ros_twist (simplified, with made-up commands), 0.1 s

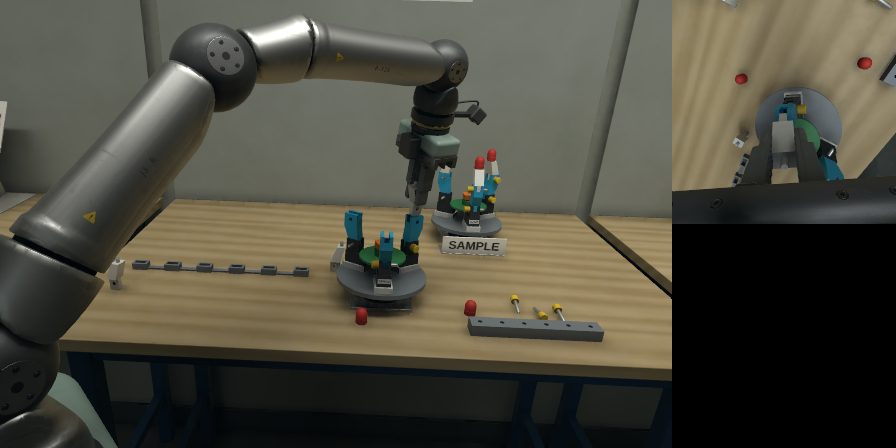R 688 22 193, 5 16 -98, -25 -95 -17, 19. Base. Camera 19 -498 465, 63 68 -37, 74 -67 3

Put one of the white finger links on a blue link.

twist: {linear: {x: -0.002, y: -0.004, z: -0.012}, angular: {x: 0.00, y: 0.00, z: 0.00}}
gripper: {position: 0.000}
cmd_vel: {linear: {x: 0.000, y: 0.000}, angular: {z: 0.00}}
